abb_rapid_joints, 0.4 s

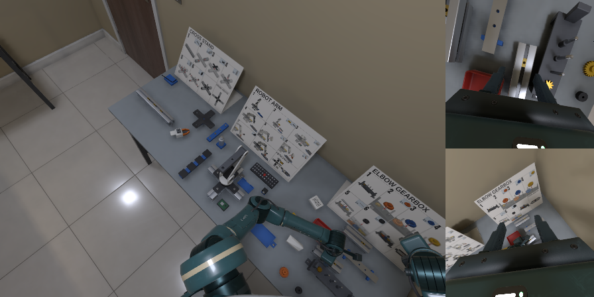R joints 102 11 -68 85 -121 104 68, 559 -18 485, 66 -4 -75, -7 -100 0, 60. L joints 49 17 -64 79 -125 72 -17, 514 6 57, 16 -33 -93, -93 -37 -2, 60. Torso joints 463. Base. Camera 30 201 1158, 25 38 -89, 89 -46 5
T_ROB_R: MoveAbsJ [102.3,11.1,-67.9,84.7,-121.4,103.6,67.9], vmax, fine, tool0;
T_ROB_R: g_MoveTo 60.4;
T_ROB_L: MoveAbsJ [49.5,16.9,-63.7,79.2,-125.1,71.9,-17.1], vmax, fine, tool0;
T_ROB_L: g_MoveTo 59.7;
Set_torso [463.0];
Set_base [0.0,0.0,0.0];

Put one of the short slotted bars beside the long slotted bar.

T_ROB_L: MoveAbsJ [49.8,15.1,-63.6,75.4,-124.1,71.2,-18.6], vmax, fine, tool0;
Set_base [0.0,-0.1,0.0];
